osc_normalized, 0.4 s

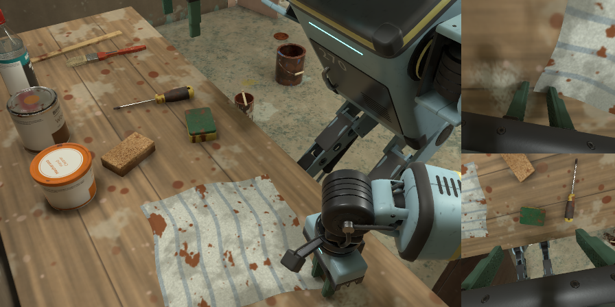R 477 -146 284, 0 0 -100, 0 -100 0, 110. L 487 362 20, -1 -2 -100, -23 -97 2, 28. Camera 824 600 672, -39 -62 -68, -85 53 0

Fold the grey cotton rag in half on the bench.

[0.000, 0.000, 0.000, 0.000, 0.000, 0.000, -1.00, 0.000, 0.002, -0.036, 0.000, 0.000, 0.000, 0.49]
